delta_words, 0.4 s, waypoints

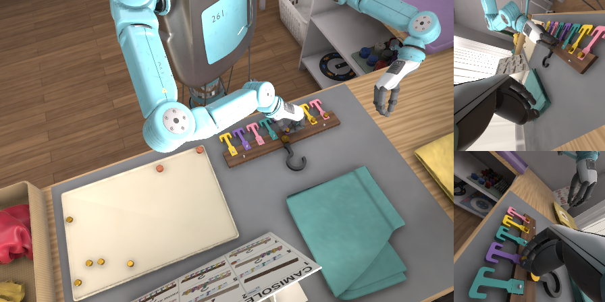R 157 847 559, 0 100 0, 100 0 5, 6, tips 15 37 123, 23 57 125, 6 58 125. L 422 734 539, 18 86 -47, 86 10 51, 10, tips 15 -34 124, 21 -59 125, 4 -59 125. Base. Camera 880, -4 87 49, 100 5 0

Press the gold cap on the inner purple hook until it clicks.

R down 1 tipaway 0 open 10t500495500i500505500m500504500 L right 0 open 1t500500500i500500500m500500500
